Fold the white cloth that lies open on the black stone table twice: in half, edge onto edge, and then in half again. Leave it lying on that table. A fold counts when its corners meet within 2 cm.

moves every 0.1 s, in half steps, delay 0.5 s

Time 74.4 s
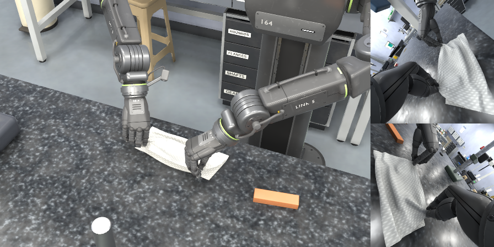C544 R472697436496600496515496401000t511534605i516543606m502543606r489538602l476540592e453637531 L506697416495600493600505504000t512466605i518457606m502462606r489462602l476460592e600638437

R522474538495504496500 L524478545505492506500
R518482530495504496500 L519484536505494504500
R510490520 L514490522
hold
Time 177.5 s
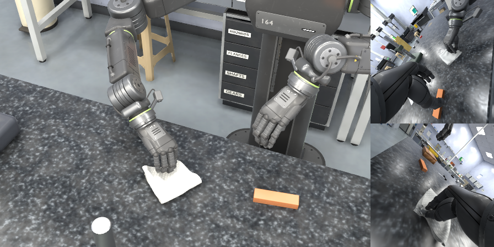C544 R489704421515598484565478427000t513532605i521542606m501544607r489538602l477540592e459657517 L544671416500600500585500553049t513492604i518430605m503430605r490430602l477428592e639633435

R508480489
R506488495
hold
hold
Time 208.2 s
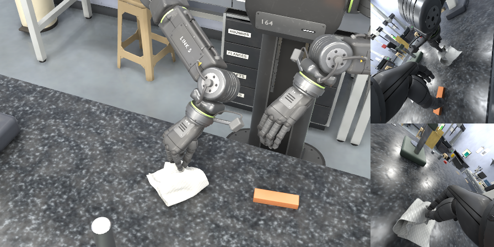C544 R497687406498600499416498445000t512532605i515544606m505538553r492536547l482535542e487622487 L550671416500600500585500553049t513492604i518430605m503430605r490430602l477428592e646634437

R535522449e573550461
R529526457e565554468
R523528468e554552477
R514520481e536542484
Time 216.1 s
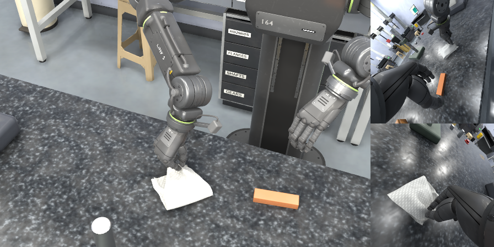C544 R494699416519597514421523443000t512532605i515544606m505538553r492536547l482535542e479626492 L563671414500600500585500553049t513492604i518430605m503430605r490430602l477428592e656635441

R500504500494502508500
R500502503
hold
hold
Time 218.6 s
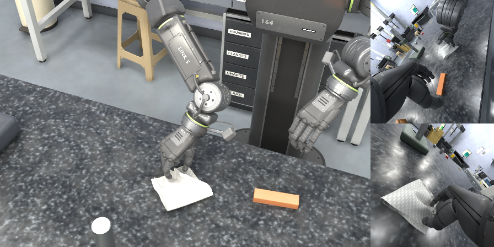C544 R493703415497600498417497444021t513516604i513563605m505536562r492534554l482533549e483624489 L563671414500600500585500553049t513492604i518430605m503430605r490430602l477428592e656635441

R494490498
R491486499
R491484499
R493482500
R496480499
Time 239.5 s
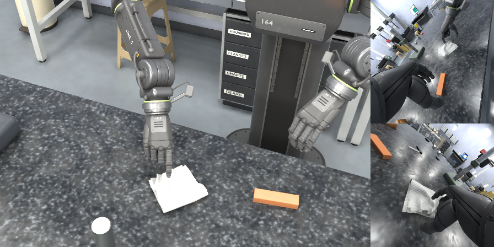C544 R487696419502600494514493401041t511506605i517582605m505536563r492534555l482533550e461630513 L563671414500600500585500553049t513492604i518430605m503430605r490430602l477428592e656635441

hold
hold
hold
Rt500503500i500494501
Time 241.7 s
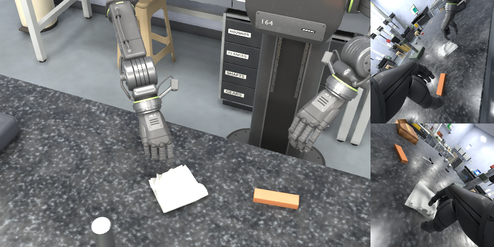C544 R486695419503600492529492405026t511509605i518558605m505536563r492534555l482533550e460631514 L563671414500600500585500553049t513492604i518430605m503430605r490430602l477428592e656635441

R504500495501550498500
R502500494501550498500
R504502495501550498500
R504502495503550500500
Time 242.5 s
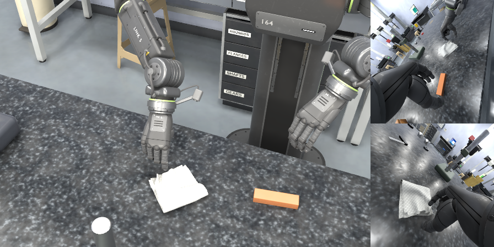C544 R486695417501600494477495403026t511509605i518558605m505536563r492534555l482533550e464627508 L563671414500600500585500553049t513492604i518430605m503430605r490430602l477428592e656635441

R502502497503548500500
R502504497503548500500e534504460
R502504497503548500500e539494459
R502504497501550498500
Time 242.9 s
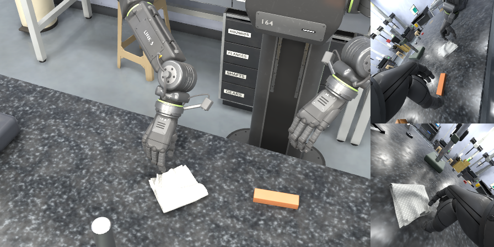C544 R487696416500600496451496413026t511509605i518558605m505536563r492534555l482533550e468628503 L563671414500600500585500553049t513492604i518430605m503430605r490430602l477428592e656635441

R502502497501548498500
R501504498503544500500
R501504498503540500500e539498467
R501502498502532501500
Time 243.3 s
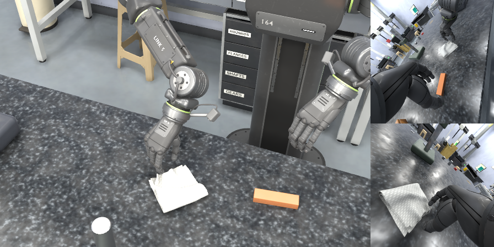C544 R487697415500600498429498429026t511509605i518558605m505536563r492534555l482533550e472628498 L563671414500600500585500553049t513492604i518430605m503430605r490430602l477428592e656635441

R503500500500524500500e532490476
R502500501500514500500
hold
hold
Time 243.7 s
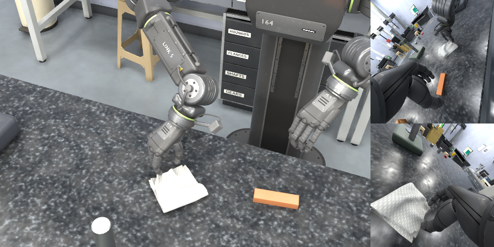C544 R487698415500600499415499447026t511509605i518558605m505536563r492534555l482533550e477628493 L563671414500600500585500553049t513492604i518430605m503430605r490430602l477428592e656635441

hold
hold
R504504505
R505510506
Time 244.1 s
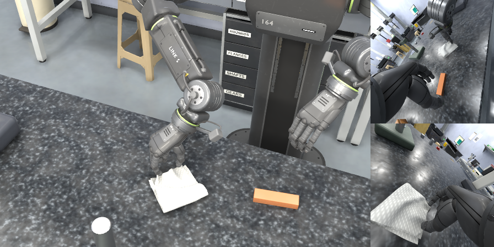C544 R487698414500600499408500461026t511509605i518558605m505536563r492534555l482533550e481626490 L563671414500600500585500553049t513492604i518430605m503430605r490430602l477428592e656635441

R505514506
R504514505
R499514504
R496514502
R494514501
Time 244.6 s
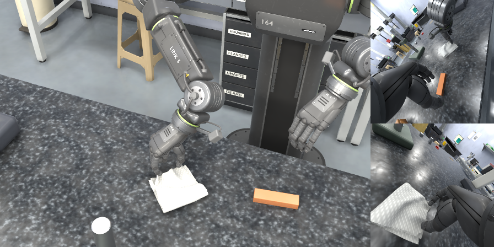C544 R488699414500600500408500462026t511509605i518558605m505536563r492534555l482533550e482626490 L563671414500600500585500553049t513492604i518430605m503430605r490430602l477428592e656635441

R496512499
hold
hold
hold
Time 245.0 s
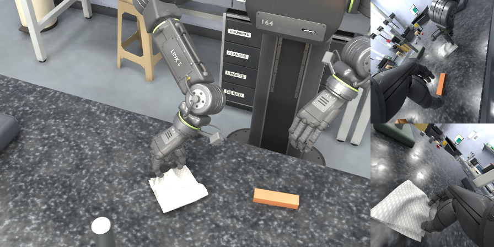C544 R488701415500600500408500462026t511509605i518558605m505536563r492534555l482533550e482628489 L563671414500600500585500553049t513492604i518430605m503430605r490430602l477428592e656635441

hold
R500500503
R499504502
R499506502
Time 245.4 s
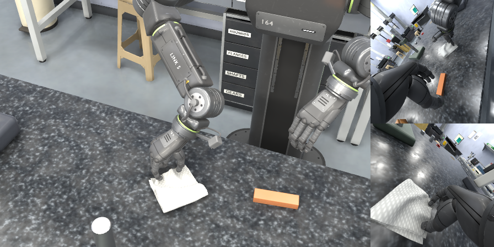C544 R487703415500600500408500462026t511509605i518558605m505536563r492534555l482533550e482629489 L563671414500600500585500553049t513492604i518430605m503430605r490430602l477428592e656635441

R499508502
R500506503
R500506503
Rt501500500
hold
R500504503
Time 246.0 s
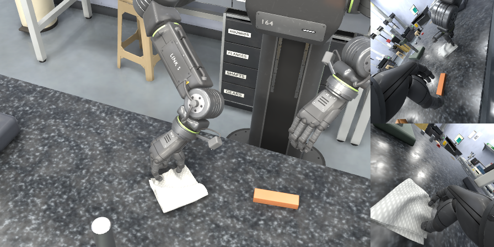C544 R487704414500600500408500462026t511509605i518558605m505536563r492534555l482533550e482630489 L563671414500600500585500553049t513492604i518430605m503430605r490430602l477428592e656635441

hold
hold
hold
R500506503499500502500
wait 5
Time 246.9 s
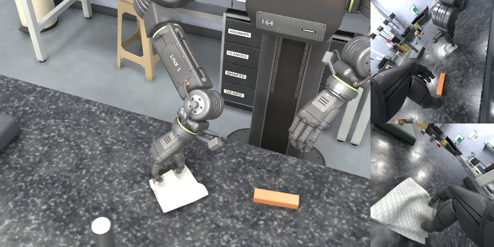C544 R487704415500600499408500462026t511509604i518558605m505536563r492534555l482533550e482630489 L563671414500600500585500553049t513492604i518430605m503430605r490430602l477428592e656635441

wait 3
Ri500506500
Ri500510501
Ri500511501
Ri500511500
Ri500509500
Ri500508500
hold
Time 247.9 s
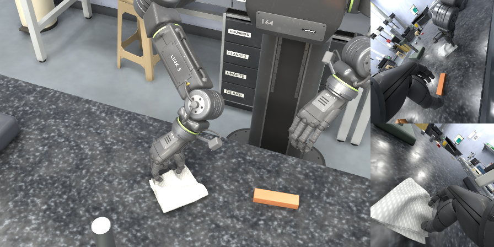C544 R487704415500600499408500462027t511509604i518560605m505536563r492534555l482533550e482630489 L563671414500600500585500553049t513492604i518430605m503430605r490430602l477428592e656635441

hold
hold
Ri500505499
Ri500509499
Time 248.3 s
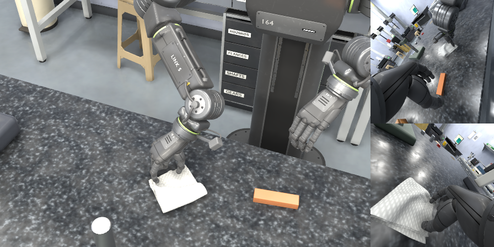C544 R488704415500600499408499462031t511510604i518570606m505536563r492534555l482533550e482630489 L563671414500600500585500553049t513492604i518430605m503430605r490430602l477428592e656635441

Ri500508500
Ri500506500
Ri500506500
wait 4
R496504502
R496504502502502497500
hold
hold
R498502503501500498500
hold
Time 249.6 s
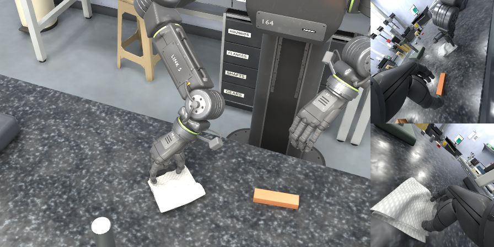C544 R488704415500600499408499462031t511511604i517574606m505536563r492534555l482533550e482630489 L563671414500600500585500553049t513492604i518430605m503430605r490430602l477428592e656635441

R499504502
hold
hold
hold
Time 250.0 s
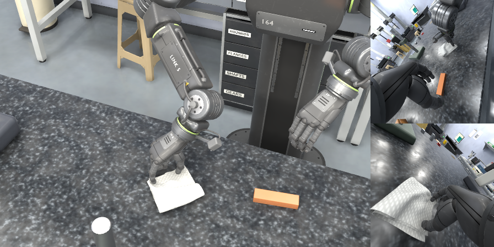C544 R487704415501600500407501462033t512511604i517575606m505536563r492534555l482533550e482630489 L563671414500600500585500553049t513492604i518430605m503430605r490430602l477428592e656635441

Rt498487500
hold
Rt498487500
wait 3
Rt500499500
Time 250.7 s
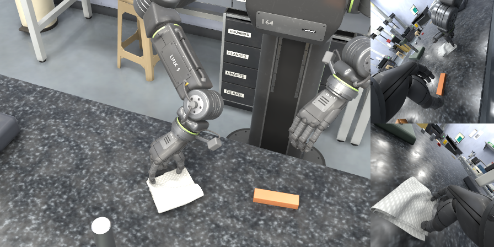C544 R487704414501600500407501462036t511507605i517575606m505536563r492534555l482533550e482630489 L563671414500600500585500553049t513492604i518430605m503430605r490430602l477428592e656635441

hold
hold
R499498504
R499496504
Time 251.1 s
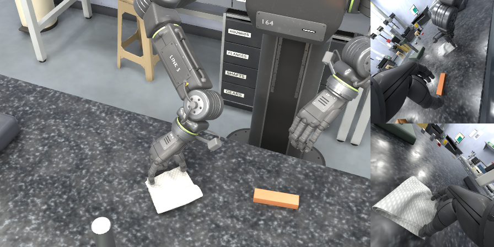C544 R487705414501600500407501462049t509496605i517578605m505536563r492534555l482533550e482630489 L563671414500600500585500553049t513492604i518430605m503430605r490430602l477428592e656635441

R498490503
R499484502i500501500
R499482502500492500500
R500482503497482500500
R500482503497468500500
R499484504497466500500
R499488504
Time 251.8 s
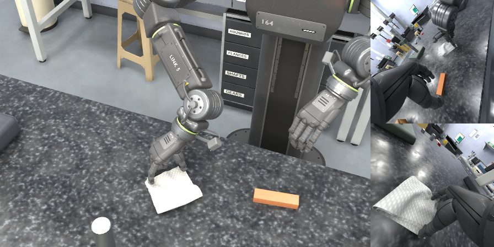C544 R487704415501600500407501462049t509496605i518579605m505536563r492534555l482533550e481630489 L563671413500600500585500553049t513492604i518430605m503430605r490430602l477428592e656635441

hold
hold
hold
R498496506499486502500
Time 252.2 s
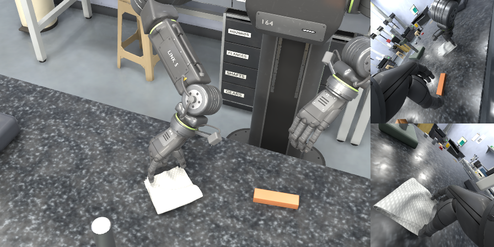C544 R487701415501600499412501453050t509496605i518580605m505536563r492534555l482533550e479628492 L563671414500600500585500553049t513492604i518430605m503430605r490430602l477428592e656635441

R496492509498472503500
R493490513496462502500
R491490513496458502500
R491490513496456502500
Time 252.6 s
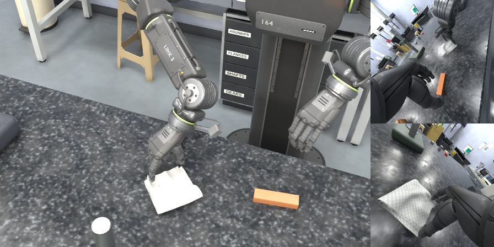C544 R487700415501600499416500446050t509496605i518580605m505536563r492534555l482533550e477627493 L563671414500600500585500553049t513492604i518430605m503430605r490430602l477428592e656635441

R491490513496454502500
R492490514496454502500e471492536
R492490514498454503500e472492539
R492488514498454503500e470504538
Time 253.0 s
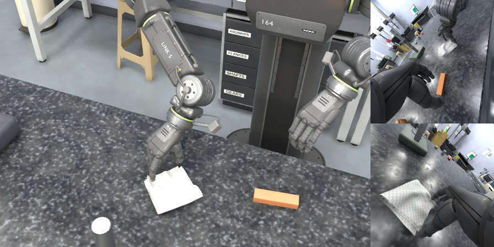C544 R487699415500600498423499437050t509496605i518580605m505536563r492534555l482533550e475627496 L563671414500600500585500553049t513492604i518430605m503430605r490430602l477428592e656635441

R491488513496456502500e467514543
R491490513496456502500e469518539
R491490513495456504500
R492488511495454504500
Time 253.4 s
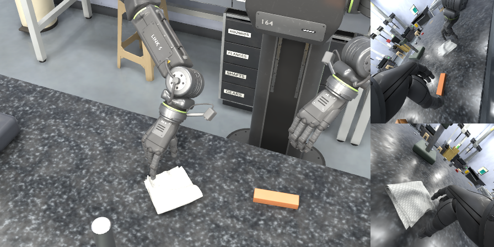C544 R485698417499600496443496418050t509496605i518580605m505536563r492534555l482533550e468625503 L563671414500600500585500553049t513492604i518430605m503430605r490430602l477428592e656635441

R492490511496456502500
R494492508496468502500
hold
hold
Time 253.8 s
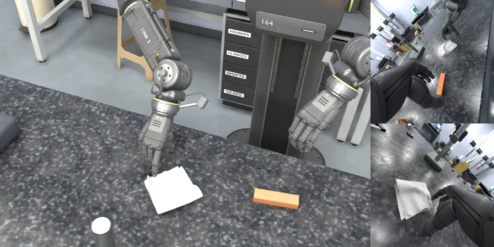C544 R484696419499600494465494407050t509496605i518580605m505536563r492534555l482533550e463627510 L563671414500600500585500553049t513492604i518430605m503430605r490430602l477428592e656635441

R500498503
hold
hold
Rt501507500i500496500
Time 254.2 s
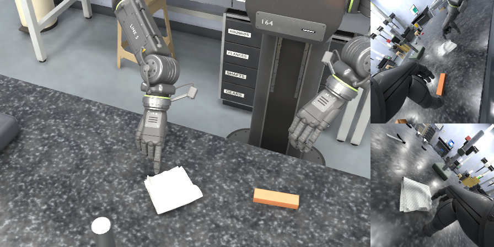C544 R482695420499600491486491401050t509496605i518580605m505536563r492534555l482533550e460627514 L563671414500600500585500553049t513492604i518430605m503430605r490430602l477428592e656635441

Rt501509500
Rt501509500i500496500
Rt501510500i500498500
Rt501507500
Ri500499500
hold
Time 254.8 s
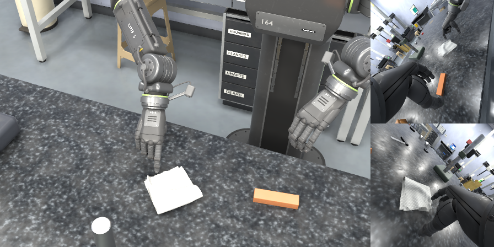C544 R482695420499600491488491401043t510501605i517577605m505536563r492534555l482533550e460628514 L563671414500600500585500553049t513492604i518430605m503430605r490430602l477428592e656635441

hold
hold
hold
hold
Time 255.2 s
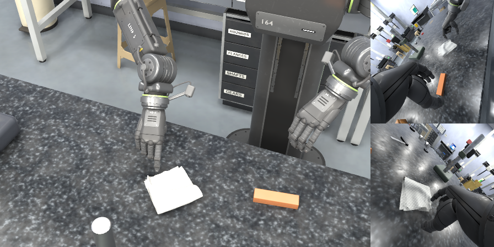C544 R482695420499600491488491401032t511511605i517574605m505536563r492534555l482533550e460628514 L563671414500600500585500553049t513492604i518430605m503430605r490430602l477428592e656635441

hold
R503498502
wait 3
R502500501504508498500
R503500500505518496500
R506500499508530496500
R507500497509540494500
R508500496510546493500e523492465
R508500496510548493500e527492460
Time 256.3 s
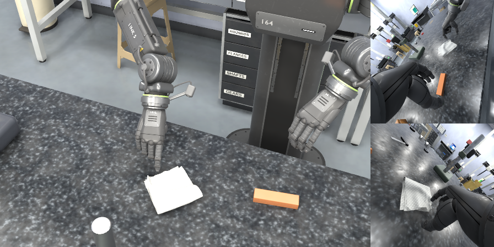C544 R482695420499600491488491401032t511511605i517574605m505536563r492534555l482533550e460627514 L563671414500600500585500553049t513492604i518430605m503430605r490430602l477428592e656635441

R508500496510548493500e528490461
R508500496510548493500
R508502496510548493500
R507502497510548493500
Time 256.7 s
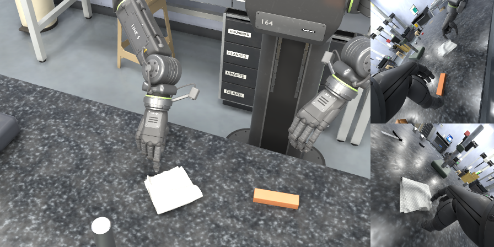C544 R483695420500600495475495403032t511511605i517574605m505536563r492534555l482533550e462627512 L563671414500600500585500553049t513492604i518430605m503430605r490430602l477428592e656635441

R507502497510550493500
R507504497511550491500
R505504496511550491500
R505504496513548492500
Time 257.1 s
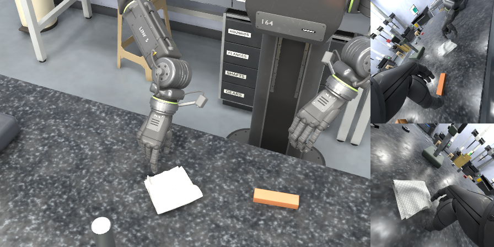C544 R484696419505600501447503415032t511511605i517574605m505536563r492534555l482533550e467626505 L563671414500600500585500553049t513492604i518430605m503430605r490430602l477428592e656635441

R506504499510544493500e533502465
R506504499509538494500
R503502500508530496500
R503502500505522496500
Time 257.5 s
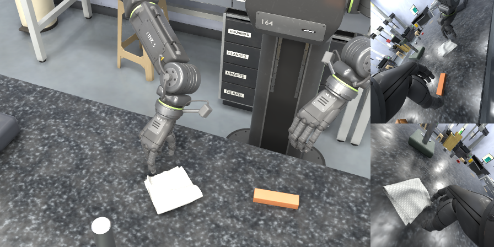C544 R485696419510599505427511433032t511511605i517574605m505536563r492534555l482533550e471627499 L563671414500600500585500553049t513492604i518430605m503430605r490430602l477428592e656635441

R502500501504514498500
R500500503
hold
hold
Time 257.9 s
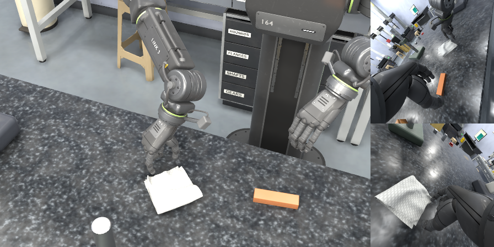C544 R486697418516598508413518453032t511511605i517574605m505536563r492534555l482533550e476627495 L563671414500600500585500553049t513492604i518430605m503430605r490430602l477428592e656635441

hold
hold
hold
R499498502
